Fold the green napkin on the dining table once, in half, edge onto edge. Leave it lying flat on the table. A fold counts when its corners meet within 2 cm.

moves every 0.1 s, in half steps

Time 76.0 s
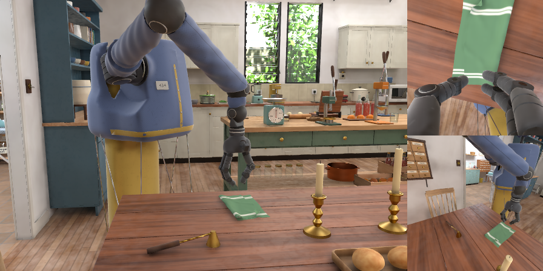C509 R528591572501600499404500471027t500475676i515524678m485524678e469446505

R479514565501452503500
R484518545501464503500
R490518524502476501500
R494512510502488501500
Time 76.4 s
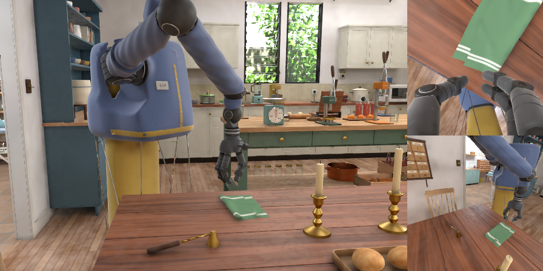C509 R524594585499600499419499441027t500475676i515524678m485524678e476448509

hold
hold
hold
R514526486500508500500e513508505
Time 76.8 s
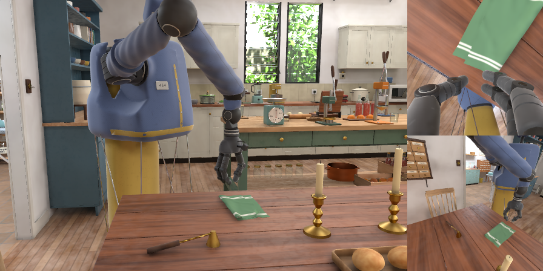C509 R524594586499600500420499440027t500475676i515524678m485524678e477448510

R527548476500516500500e516526502
R525554480501518498500e516534502
R513546488501514498500
R503528493501508498500
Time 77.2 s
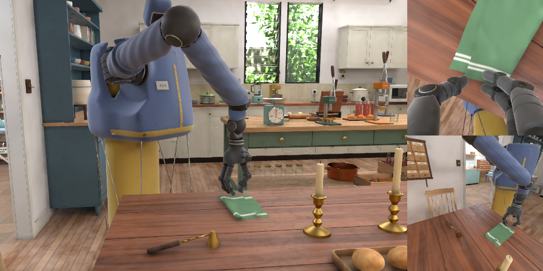C509 R528604582499600500414499450027t500475676i515524678m485524678e479456509

hold
hold
R501502498500500500500
hold
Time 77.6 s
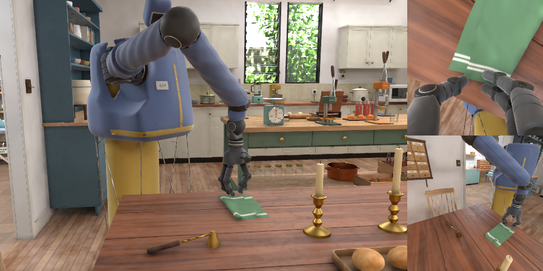C509 R528604582500600500413500450027t500475676i515524678m485524678e479456509

R501508498
R501510498
R501512498
R501510496
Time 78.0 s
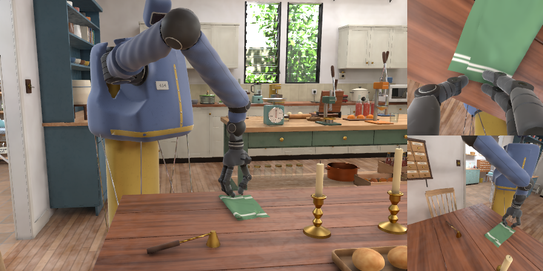C509 R528606582500600500413500450027t500475676i515524678m485524678e479457509

R501510496
R501510498
R501504498
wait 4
Ri500501501
hold
hold
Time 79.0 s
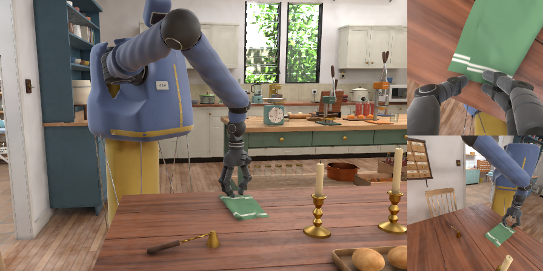C509 R528606582500600500413500450027t500475676i515524678m485524678e479458509

R499508497
hold
hold
R501508498
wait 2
R499508497t500504500i500496500m500495500
R495508496
R494508493t500505500i500495500m500495500
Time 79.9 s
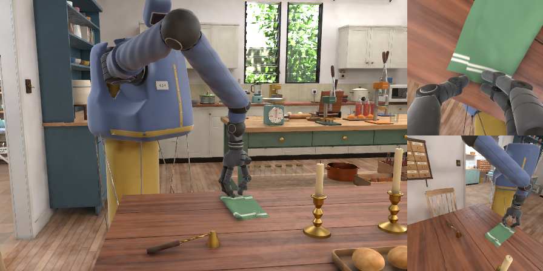C509 R528606582500600500413500450021t500477676i515521678m485521678e479458509

R494508493t500504500i500496500m500495500
R492508493t500504500i500496500m500495500
R492508493t500504500i500496500m500495500
R492508493t500504500i500496500m500496500
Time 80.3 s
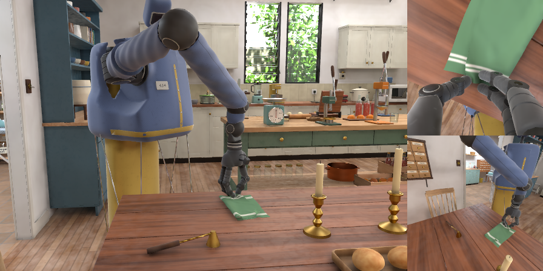C509 R527606581500600500413500450011t500481676i515516677m485515678e477458508

R491508494t500504500m500496500
R491508494t500504500i500497500m500496500
R491508494t500504500i500497501m500496500
R494510493t500504500i500497501m500496500
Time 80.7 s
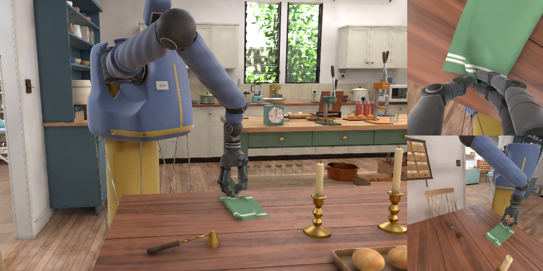C509 R525606580500600500413500450003t500485676i515512677m485510678e476458507

R495510496t500504500i500497500m500496500
Rt500504500i500496500m500496500
R497508497t500504500m500496500
Rt500504500i500496500m500496500
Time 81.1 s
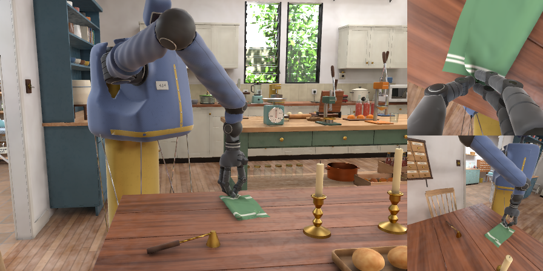C509 R525606580500600500413500450000t500489676i515508677m485506678e475458506

Rt500504500i500496500
R499510497t500505500i500496500
Ri500496500
Rt500504498i500497499m500497499
R497510497t500513494i500489496m500490496
Rt500521489i500483492m500484492
Rt500523487i500481491m500483491
hold
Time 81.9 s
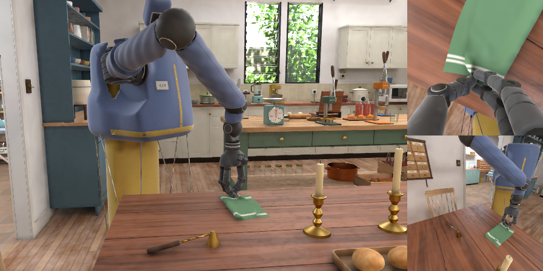C509 R525606580500600500413500450000t500492676i515506678m485501677e475458507

Rt500522488
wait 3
R499498497
R500492496
R500486496
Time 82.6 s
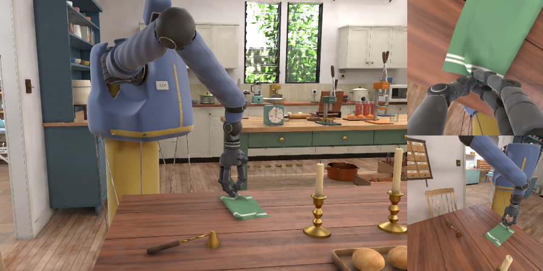C509 R525605580500600500413500450000t500492676i515506678m485501677e475457506

R498480495
R500476494
R503474493
R507474492
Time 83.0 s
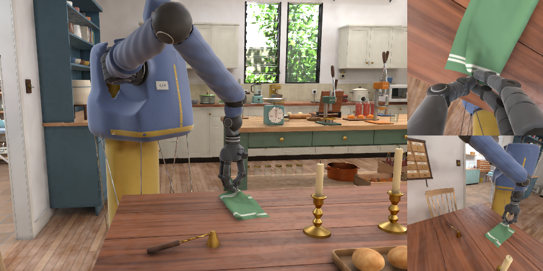C509 R525599579500600500413500450000t500492676i515506678m485501677e473453506

R512478492
R514482493
R516482493
R517486494
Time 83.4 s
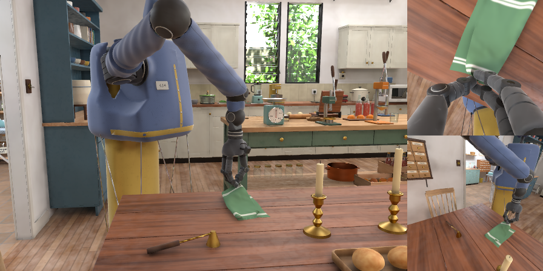C509 R527594578500600500413500450000t500492676i515506678m485501677e472449506

R517494496e516480515
R510500497e515486512
hold
hold
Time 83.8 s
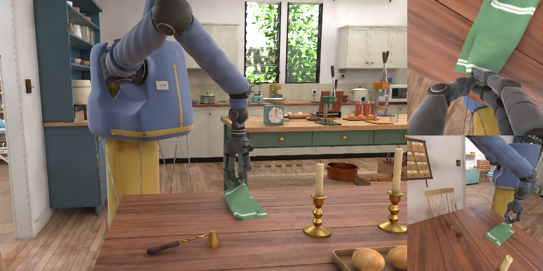C509 R530592578500600500413500450000t500492676i515506678m485501677e473447507

hold
hold
hold
R505498498
R512494498
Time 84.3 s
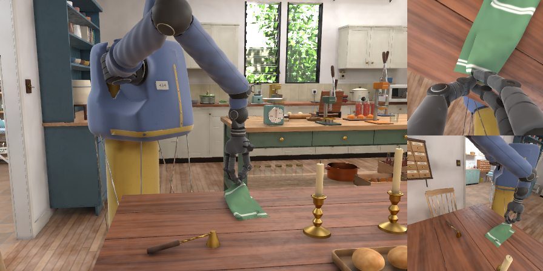C509 R530592578500600500413500450000t500492676i515506678m485501677e473447507

R516494498
R516496498
R516496498
R513498499
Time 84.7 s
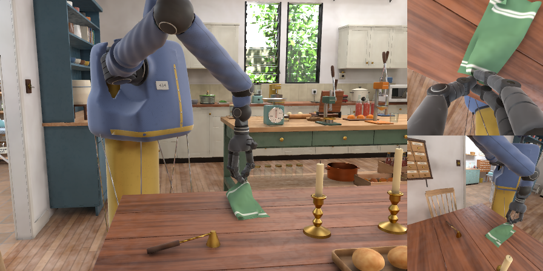C509 R533590578500600500413500450000t500492676i515506678m485501677e474446509

hold
hold
hold
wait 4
R504506495
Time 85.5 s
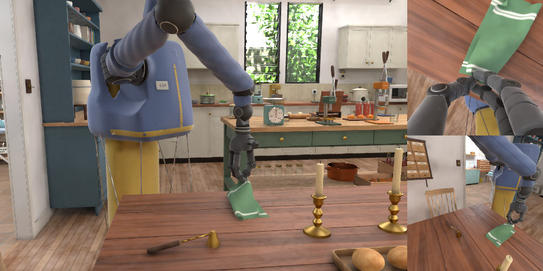C509 R534590578500600500413500450000t500492676i515506678m485501677e475446509

R508510490499500497500
R511516487
R511520487500500500500
R509522488
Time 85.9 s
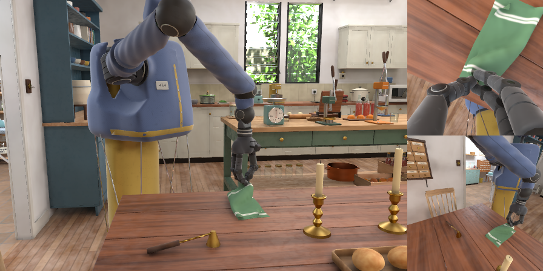C509 R537593576500600500413500450000t500492676i515506678m485501677e475448509

R508524490
R507524494
R503520497
R501514498
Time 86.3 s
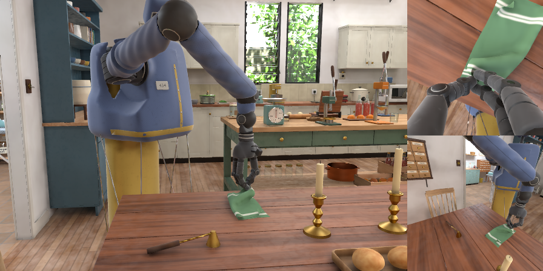C509 R537597575500600500413500450000t500492676i515506678m485501677e477451509

hold
hold
hold
R501504503
R501508509
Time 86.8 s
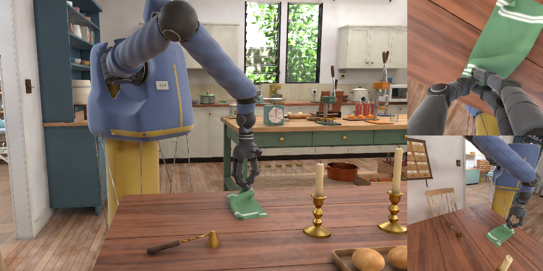C509 R538597576501600500413500450000t500492676i515506678m485501677e477452509

R499512514502500501500
R498514516e517498511
R496516516
R496520516
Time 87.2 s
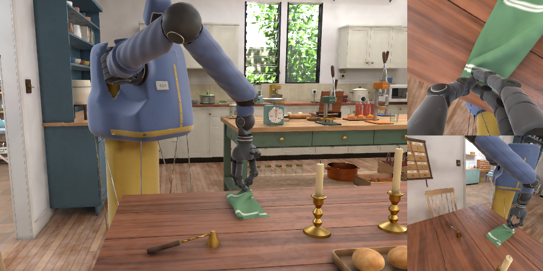C509 R537600580500600500413500450000t500492676i515506678m485501677e480453510

R496522511
R496520509
R498518506
R499516502
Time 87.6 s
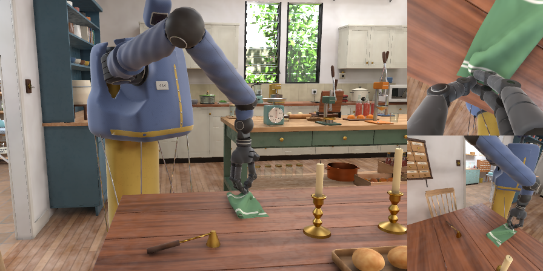C509 R536604582500600500413500450000t500492676i515506678m485501677e482456511

hold
hold
hold
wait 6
R499510497
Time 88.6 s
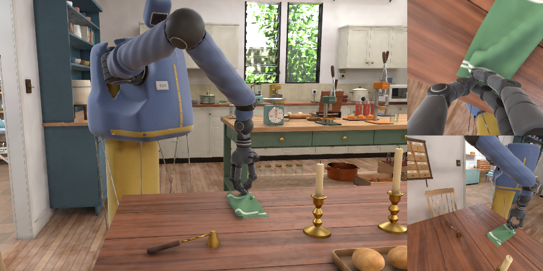C509 R536604582500600500413500450000t500492676i515506678m485501677e482457511

R500514496i500483492m500486493
R503510497t500512493i500491495m500495496
R506506500t500494498i500508499m500511500
R507504503t500486500i500518500m500524502
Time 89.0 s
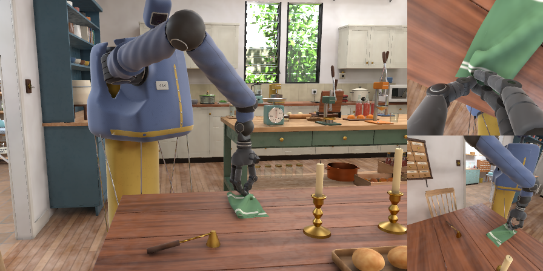C509 R537606582500600500413500450000t500491675i515507677m485503676e483458511

R507502503t500483501i500521501m500520502
R508502501t500484502m500517501
R506504500i500507500
R506504502t500496500m500504500
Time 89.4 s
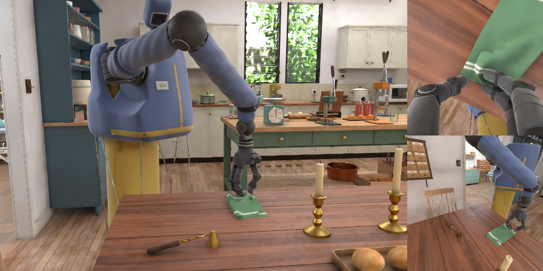C509 R538606583500600500413500450031t500473677i515527678m485525678e484458512

R507504503
R507504503
R508504501
R506502500
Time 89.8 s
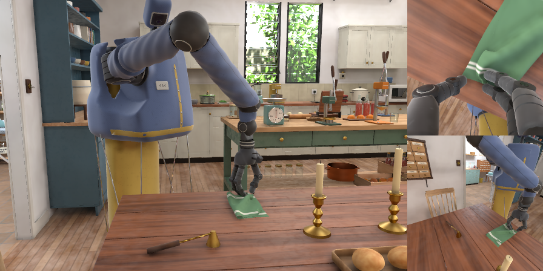C509 R540606584500600500413500450032t500472676i515527678m485526678e485459513

R506502500i500499500
R506500500
R506496502
R506484500
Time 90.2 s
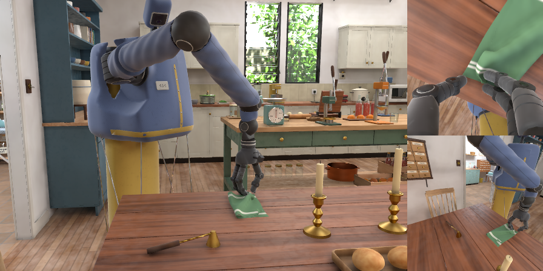C509 R541605585500600500413500450032t500472676i515527678m485526678e486458514

R505474498
R503468488e496464505
R502466479e490462503
R503472471e486466499
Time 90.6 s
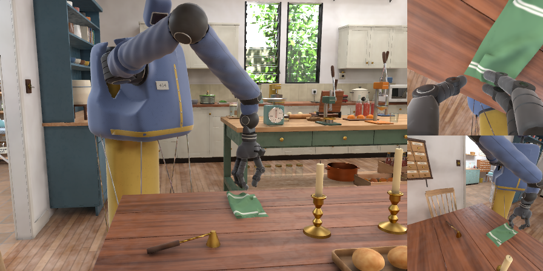C509 R542597583500600500413500450032t500472676i515526678m485526678e484452513

R504480467e484476496
R504490478
hold
hold
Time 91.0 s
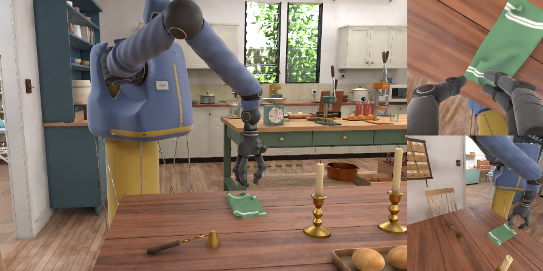C509 R542594579500600500413500450032t500472676i515526678m485526678e481450512

hold
R486504499501506496500t500496500i500505500m500505500
R468504498504512491500
R449508497506518485500
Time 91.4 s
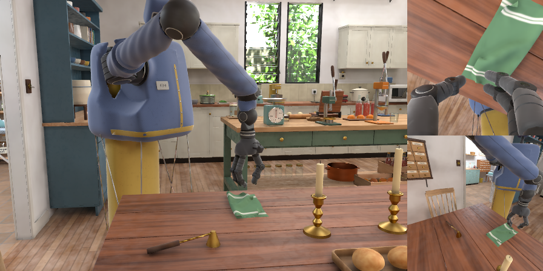C509 R540594579502600501412502453036t500470676i515528678m485528678e477450509

R439514497507524481500
R442522499509524482500
R453528499508522486500
R473528498504516489500e469524481
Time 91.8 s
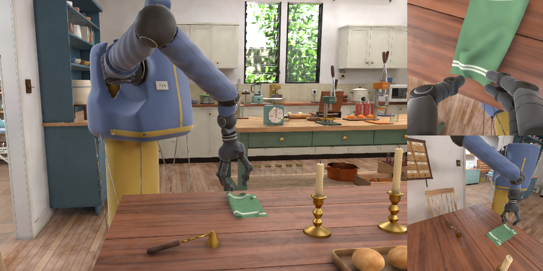C509 R529597579515599504406516469041t500468676i515531678m485531678e461458499

R488526497503510493500e485516490
R501520498
R506518500
R511516500
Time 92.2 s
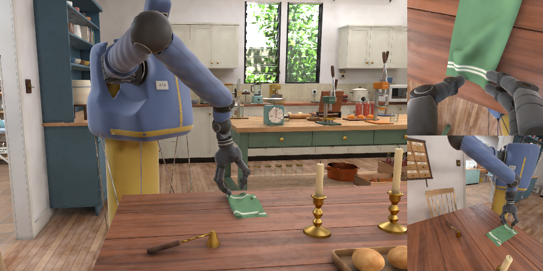C509 R527602579520598505405520475041t500468676i515531678m485531678e459462497

R510514497
R507508498
hold
hold
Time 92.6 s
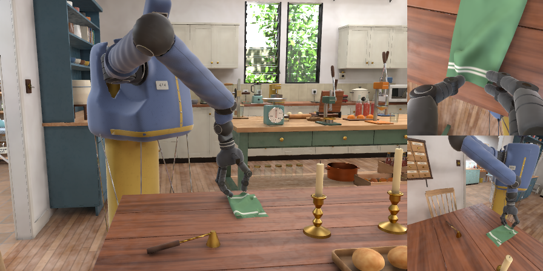C509 R528603580520598505405520475041t500468676i515531678m485531678e460463498

R500504496
hold
R501506498
R501508498
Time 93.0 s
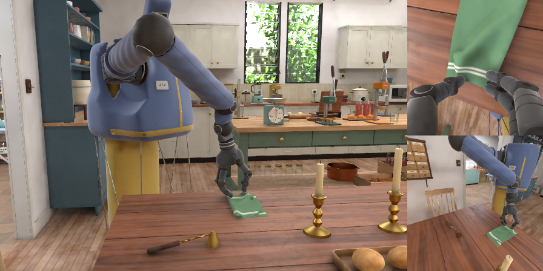C509 R528604579520598505405520475041t500468676i515531678m485531678e460463498

R501510498
R499510497
R499510497
R501510498
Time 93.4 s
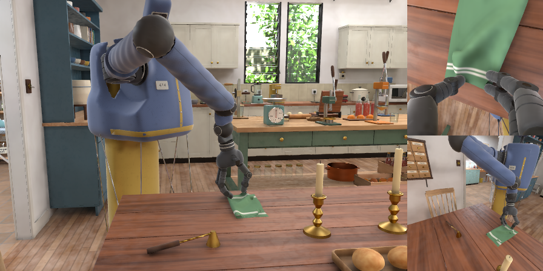C509 R528605579520598505405520475040t500468676i515531678m485530678e460464498

R501502498
hold
hold
hold
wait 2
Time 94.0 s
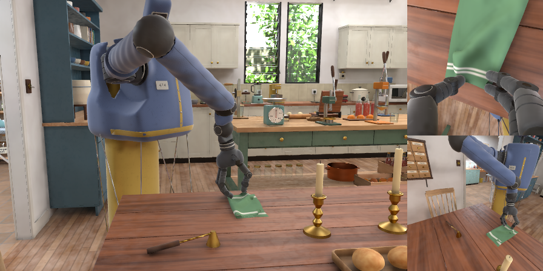C509 R528605579520598505405520475040t500468676i515531678m485531678e460464498

hold
R501506498503502499500
R501508496t500498500i500502500m500502500
R503508497500500504500
R505510498499500508500t500497500i500504500m500505501
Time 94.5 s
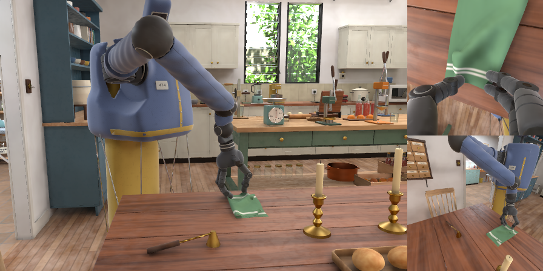C509 R528605580519598505405520476042t500467677i515531678m485531677e461465498

R507508498496500509500m500506501
R509508499496500511500t500496500i500506501m500508501
R509510499497500514500i500506501m500508501
R507510498497500512500t500496500i500507501m500510501
